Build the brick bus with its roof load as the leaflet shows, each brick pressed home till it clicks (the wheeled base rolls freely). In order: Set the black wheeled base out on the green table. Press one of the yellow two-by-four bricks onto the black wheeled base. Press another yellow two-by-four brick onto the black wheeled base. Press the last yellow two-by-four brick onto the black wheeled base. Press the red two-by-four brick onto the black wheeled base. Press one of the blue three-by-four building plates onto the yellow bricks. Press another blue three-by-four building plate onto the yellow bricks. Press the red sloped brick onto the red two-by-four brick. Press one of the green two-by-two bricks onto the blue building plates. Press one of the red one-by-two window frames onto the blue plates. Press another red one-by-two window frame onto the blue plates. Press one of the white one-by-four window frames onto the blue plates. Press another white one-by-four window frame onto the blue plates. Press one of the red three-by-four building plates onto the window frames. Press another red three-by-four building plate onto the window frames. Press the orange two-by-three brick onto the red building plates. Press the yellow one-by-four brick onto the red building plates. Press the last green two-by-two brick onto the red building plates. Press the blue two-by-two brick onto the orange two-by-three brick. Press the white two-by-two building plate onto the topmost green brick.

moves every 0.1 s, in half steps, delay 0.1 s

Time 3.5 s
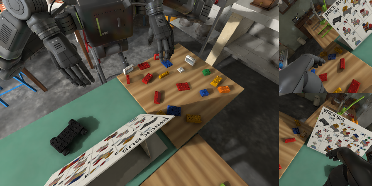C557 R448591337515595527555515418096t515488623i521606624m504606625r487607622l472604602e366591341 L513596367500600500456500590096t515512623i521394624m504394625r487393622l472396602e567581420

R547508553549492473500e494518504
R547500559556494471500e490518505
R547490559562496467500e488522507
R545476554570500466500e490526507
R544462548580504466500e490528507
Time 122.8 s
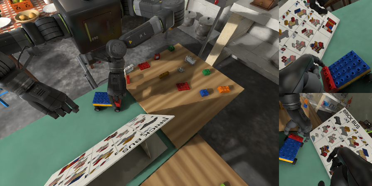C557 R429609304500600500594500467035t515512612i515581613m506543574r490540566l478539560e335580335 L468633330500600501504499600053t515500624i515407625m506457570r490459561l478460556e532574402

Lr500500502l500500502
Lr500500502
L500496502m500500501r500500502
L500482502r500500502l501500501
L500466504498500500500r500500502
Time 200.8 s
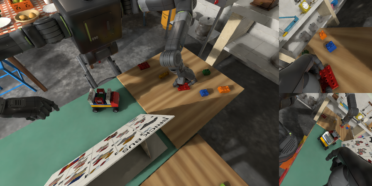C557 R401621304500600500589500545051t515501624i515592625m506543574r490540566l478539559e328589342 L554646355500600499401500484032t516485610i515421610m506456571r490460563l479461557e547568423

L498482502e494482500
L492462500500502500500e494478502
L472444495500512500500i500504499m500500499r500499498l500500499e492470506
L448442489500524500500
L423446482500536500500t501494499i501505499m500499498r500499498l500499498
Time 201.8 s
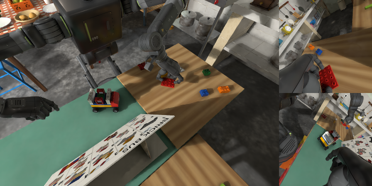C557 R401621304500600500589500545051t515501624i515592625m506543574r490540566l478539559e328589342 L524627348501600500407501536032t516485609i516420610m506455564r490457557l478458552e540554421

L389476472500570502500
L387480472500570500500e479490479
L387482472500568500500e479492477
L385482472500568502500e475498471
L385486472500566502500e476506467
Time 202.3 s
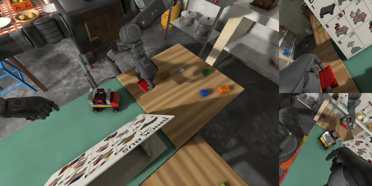C557 R401621304500600500589500545051t515501624i515592625m506543574r490540566l478539559e328589342 L498622341501600500440500580032t516485609i516420610m506455563r489457556l478459551e536553417

L387490472498562502500e470510460
L391494474498554502500e466510458
L399494475500546502500e460510456
L411498479500534502500
L429502484498522502500
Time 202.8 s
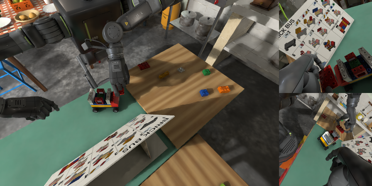C557 R401621304500600500589500545051t515501624i515592625m506543574r490540566l478539559e328588342 L467620333501600501492499600032t516485609i516420610m506455563r489457556l478459551e525555405

L446504489498512502500
L464504492
L480502497
hold
hold
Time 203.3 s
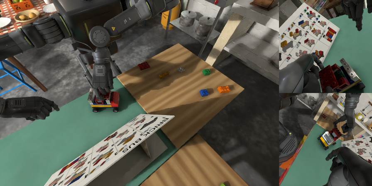C557 R401621304500600500589500545051t515501624i515592625m506543574r490540566l478539559e328588342 L456621330500600500499500600032t516485609i516420610m506455563r489457556l478459551e520557400

hold
L504498502500498506500
L504500502499498512500
L504502502499500512500
L502504502
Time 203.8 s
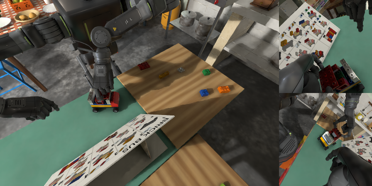C557 R401621304500600500589500545051t515501624i515592625m506543574r490540566l478539559e328588342 L456622330496600500498500600032t516485609i516420610m506455563r489457556l478459551e522558401

L500506502
L500506504
L500506504
L500508504
L500516502502500500500
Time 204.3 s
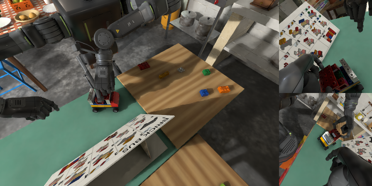C557 R401621304500600500589500545051t515501624i515592625m506543574r490540566l478539559e328588342 L456623330493600499499501600032t516485609i516420610m506455563r489457556l478459551e523560401

L502524502504500498500e489506489
L502530502506500498500e491508489
L502536504508500500500t499496500i500504500m500500501r500501501l501500501e495514490
L504536504t499496501i500504501m500501502r500501502l501500502
L506534504504500498500
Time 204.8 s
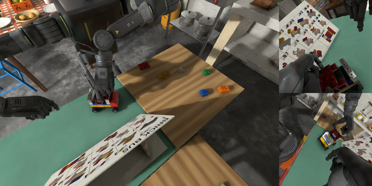C557 R401621305500600500589500545051t515501624i515592625m506543574r490540566l478539559e328588342 L456624330493600501499499600033t516485607i516420608m506455563r490457556l478459551e522560400

L506534504500500498500m500501503r500501502l501501502
L504532504496500498500
L504520504
L506510502
L504506502
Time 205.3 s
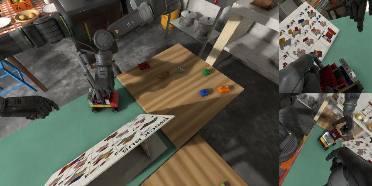C557 R401621305500600500589500545051t515501624i515592625m506543574r490540566l478539559e328589342 L456624330493600499498501600032t516485607i515420609m506456566r490458559l479460553e523559400

hold
hold
hold
hold
L502516504504500500500
L502522502506500498500
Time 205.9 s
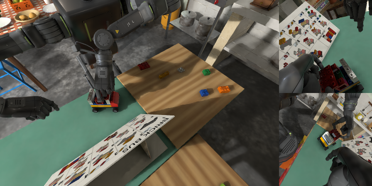C557 R401621304500600500589500545051t515501624i515592625m506543574r490540566l478539559e328589342 L456624330493600499498501600032t516485608i515420609m506456566r490458559l479460553e523559400

L502532502508500498500
L502540504508500498500
L504540504
hold
L506540504500500498500
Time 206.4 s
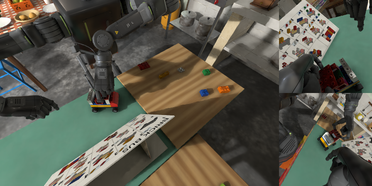C557 R401621305500600500589500545051t515501624i515592625m506543574r490540566l478539559e328588342 L456624330494600502498498600032t516486608i516420607m506456566r490458559l479460553e522560399

L506536504494500500500
L506522504e506504502
L506508502e500496502
L504504502e498496500
Le498496500
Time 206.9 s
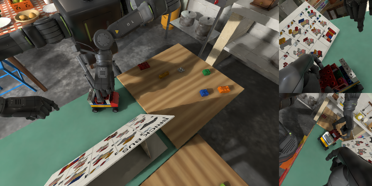C557 R401621304500600500589500545051t515501624i515592625m506543574r490540566l478539559e328589342 L456624330494600499498501600032t515486608i515420609m506456566r490458559l479460553e522559401

hold
hold
hold
L502502504
L502496504
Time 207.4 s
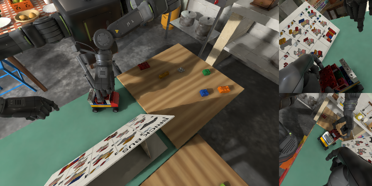C557 R401621304500600500589500545051t515501624i515592625m506543574r490540566l478539559e328588342 L456623330494600499498501600032t515485609i515420610m506456566r490458559l479460553e522558401

L500496502
L500498502502498500500
Lt501495499i501505499
L500498502500500500500
L500500502t501493498i501506498m500499498r500499499l500499499
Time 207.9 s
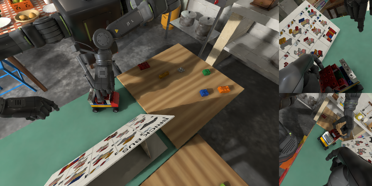C557 R401621304500600500589500545051t515501624i515592625m506543574r490540566l478539559e328588342 L456623330494600500497500600032t515485609i516421610m506456566r490458559l479460553e522558401

L500502502i501507498r500499498
Lm500499498l500499498
L500504502m500500498r500499498
L502506502
L502508502
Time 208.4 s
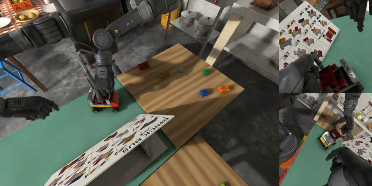C557 R401621304500600500589500545051t515501624i515592625m506543574r490540566l478539559e328588342 L456623330494600500498500600032t516486609i516421610m506455564r490457557l478459551e522558400

L502516502502500500500
L502524502504500500500
L502530502506500500500
L502536502
L502532502506500498500t500495501i500505501
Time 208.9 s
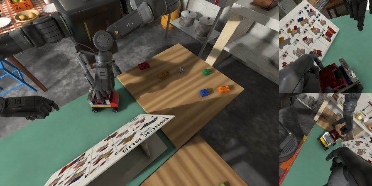C557 R401621305500600500589500545051t515501624i515592625m506543574r490540566l478539559e328588342 L455625330493600501498499600033t516486608i516421608m506455563r490457556l478459551e522560400

Li500504501m500500501r500501501l500500501
L504532502500500498500m500500502r500501502l501500502
L506528504496498500500
L506518504m500500503r500501502l501501502
L506506502500500500500
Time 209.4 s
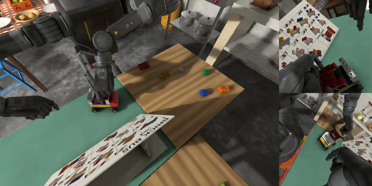C557 R401621305500600500589500545051t515501624i515592625m506543574r490540566l478539559e328588342 L455625330494600500497500600033t516485607i516420608m506456565r490458558l479459553e522560400

L504502502
L502504502
hold
hold
hold
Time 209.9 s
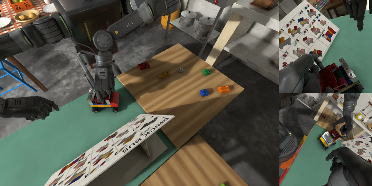C557 R401621304500600500589500545051t515501624i515592625m506543574r490540566l478539559e328588342 L456625330494600500498500600032t516485609i516421609m506456567r490459559l479460554e522559400

L502502502t500498500i500502500
L502500502t500501500i500501500
L502498502t500501501i500499501
Lt500502502i500498503
L502496502
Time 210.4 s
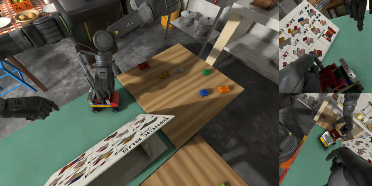C557 R401621304500600500589500545051t515501624i515592625m506543574r490540566l478539559e328588342 L456624330494600500498500600034t516486609i516420609m506456567r490459559l479460554e522559400

L502492504t500501502
L502480504t500501502i500500501e494484504
L504466508m500500502r500500502l500500501
L515468523500506500500m500501504r500500503l500500503
L530480544500514500500m500501505r500500503
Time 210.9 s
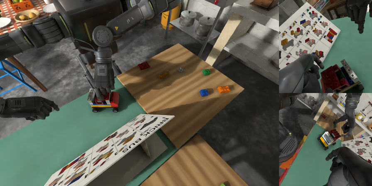C557 R401621304500600500589500545051t515501624i515592625m506543574r490540566l478539559e328588342 L457619332494600500499500600036t516488612i515418612m506456569r490459561l478460555e524556403

L548490569500526498500m500501505r500500503l500500503
L562500587500538498500e582512576
L569512600500548498500m500500502r500500502l500500502e591522595
L574520608500558498500
L574524608500564496500r500501501
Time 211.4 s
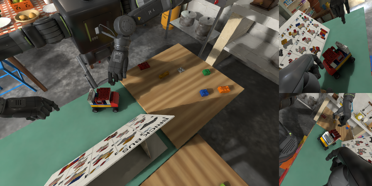C557 R401621304500600500589500545051t515501624i515592625m506543574r490540566l478539559e328589342 L473620353496600501534500594035t516488612i515418612m506457574r490459564l478460558e545561424

L574530608498568496500r500501501l501501501
L572536608498568498500
L573540606500566498500r500500501
L569544600500558498500r500500501e529562606
L561548591500550500500e515552593
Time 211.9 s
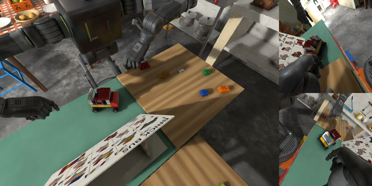C557 R401621304500600500589500545051t515501624i515592625m506543574r490540566l478539559e328589342 L490629378500600500577500564035t516488612i515419612m506457574r490460566l479461559e559576449

L552548575500538500500e508544579
L541544560500528500500e501532558
L528538542502516498500
L519530527
L509516513
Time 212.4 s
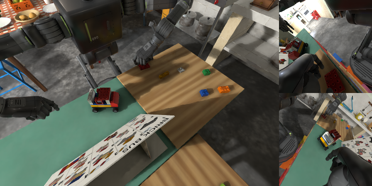C557 R401621304500600500589500545051t515501624i515592625m506543574r490540566l478539559e328589342 L501640393500600500591500542035t516488612i515419612m506457574r490460566l479461560e561586468

L504504506500500500500
hold
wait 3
L502500500
hold
hold
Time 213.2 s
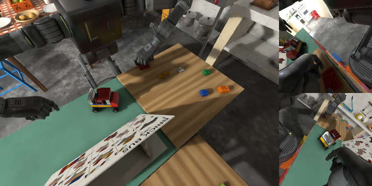C557 R401621304500600500589500545051t515501624i515592625m506543574r490540566l478539559e328589342 L502641394500600500591500542035t516488612i515419612m506457574r490460566l479461560e561587470

L500500500
hold
hold
hold
L500508504t500500499i500500499
L500516506
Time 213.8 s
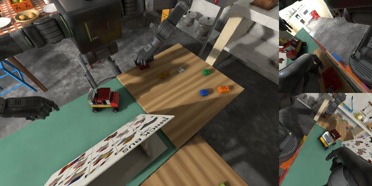C557 R401621304500600500589500545051t515501624i515592625m506543574r490540566l478539559e328589342 L502642394500600500591500542035t516488612i515419612m506457574r490460566l479461560e561587469

L502520506
L502516502
L502510502
hold
hold
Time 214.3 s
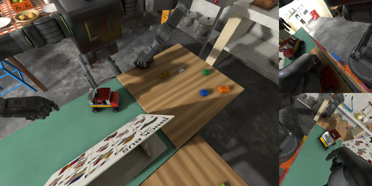C557 R401621304500600500589500545051t515501624i515592625m506543574r490540566l478539559e328589342 L502646395500600500591500542035t516488611i515418611m506457574r490460566l479461560e561588470

hold
Lt501495495i501505496
Lt500497500i500504500r500500499
Lt499495500i500506499m500500498r500500497l500500498
Lt499496501i500505500m500500497
Li500504499m500500497r500500497l500500497
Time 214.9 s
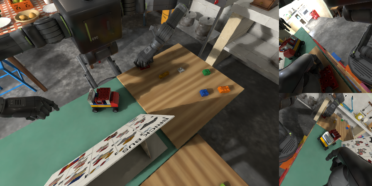C557 R401621304500600500589500545051t515501624i515592625m506543574r490540566l478539559e328589342 L502645395500600500591500542031t516485610i515421610m506457572r490460564l479461558e561588470

Lt500496499m500500497r500500497
Lm500500497l500500498
Lm500500497r500499498l500499498
hold
L500498500
L500480500t500495499m500499499r500499498l500499499
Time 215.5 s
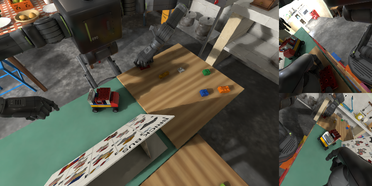C557 R401621304500600500589500545051t515501624i515592625m506543574r490540566l478539559e328589342 L502645395500600500591500542032t516485610i515421610m506457568r490459560l478460555e561588470

L496460496500498500500i501505499m500499498l500499498
L481444481500490500500t500494499i501506499m500500497r500499498
L466438462500480500500m500500497r499499498l500499498
L449438441500470502500e497452434
L438444429500462502500
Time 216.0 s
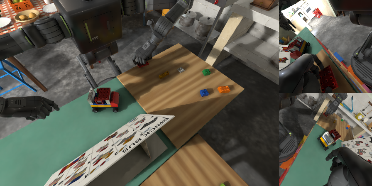C557 R401621304500600500589500545051t515501624i515592625m506543574r490540566l478539559e328589342 L498635390500600500587500549032t515485610i516421610m506456565r490458558l478459553e561584465

L430452422500456500500t501493499m500499499r500499498l500500499
L428458420500450500500
L426462418498448500500
L424468416498448500500e442428387
L424472416498448500500e430432388
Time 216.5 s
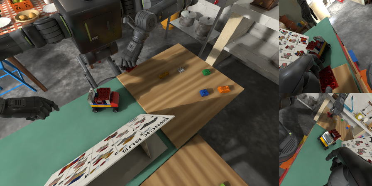C557 R401621304500600500589500545051t515501624i515592625m506543574r490540566l478539559e328589342 L480624370500600501562499579032t516485610i516421610m506455563r490457556l478458551e555568440

L424476416498448500500e418444390
L424480416498448500500e409454395
L424484414498450500500e397460401
L428490418498456500500e395474410
L432494422498464500500e402488423
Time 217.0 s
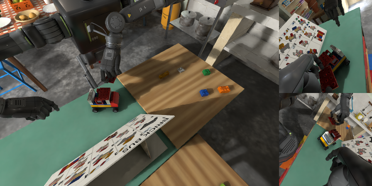C557 R401622304500600500589500545051t515501624i515592625m506543574r490540566l478539559e328589342 L458618345500600501517499599032t516485610i516421610m506455563r490457556l478458551e527553408

L441500435498474500500e415508434
L453506447498482500500e439532443
L466512462498490500500e464552452
L479510475e480546467
L489508487e491532482
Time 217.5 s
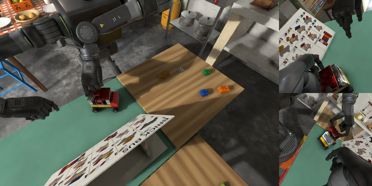C557 R401621304500600500589500545051t515501624i515592625m506543574r490540566l478539559e328588342 L445619331500600501499499600032t516485610i516421610m506455563r490457556l478458551e514560394

hold
hold
hold
hold
hold
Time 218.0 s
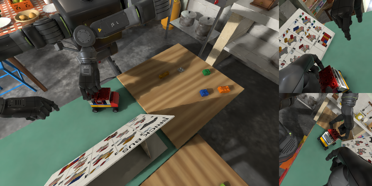C557 R401621304500600500589500545051t515501624i515592625m506543574r490540566l478539559e328589342 L444620330500600500499500600032t516485610i516421610m506455563r490457556l478458551e513562394

L502500504500496506500
Re500498500 L500502506499494510500e510524497
L500506504500494508500
L500508504e502526492
L500506502e500518494
